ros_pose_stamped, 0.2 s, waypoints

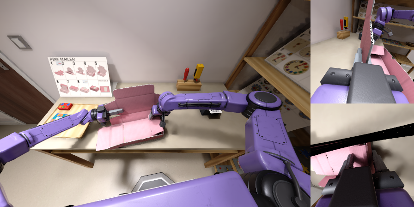R 476 -77 62, 24 24 -94, 3 -97 -24, 58. L 518 123 130, 5 -100 3, -100 -5 -3, 7. Base. Camera 125 -13 618, 63 -11 -77, -17 -99 0
right_pose: {position: {x: 0.4763, y: -0.0768, z: 0.0618}, orientation: {x: -0.985, y: 0.000, z: -0.124, w: 0.121}}
right_gripper: {position: 0.0582}
left_pose: {position: {x: 0.5176, y: 0.1227, z: 0.1302}, orientation: {x: 0.497, y: -0.487, z: 0.527, w: 0.488}}
left_gripper: {position: 0.0066}
base: {forward: 0.0000, left: 0.0000, turn_left: 0.000}

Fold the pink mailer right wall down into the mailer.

right_pose: {position: {x: 0.4741, y: -0.0785, z: 0.0657}, orientation: {x: -0.985, y: -0.009, z: -0.119, w: 0.128}}
right_gripper: {position: 0.0579}
left_pose: {position: {x: 0.5176, y: 0.1218, z: 0.1268}, orientation: {x: 0.500, y: -0.491, z: 0.524, w: 0.484}}
left_gripper: {position: 0.0005}
